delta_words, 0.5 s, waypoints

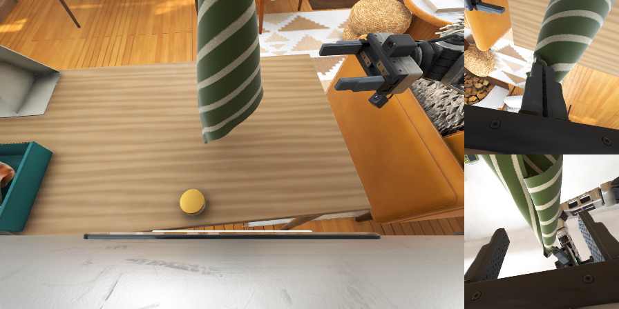R 185 251 307, -99 -3 -11, 11 0 -99, 79. L -10 50 283, 31 88 36, -95 31 8, 2. Base. Head 0 63. Camera 521, 0 89 45, 100 0 0

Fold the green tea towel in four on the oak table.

R right 0 L right 0 tipaway 6 cw 17 tipleft 7 close 2 B500500500 E501500
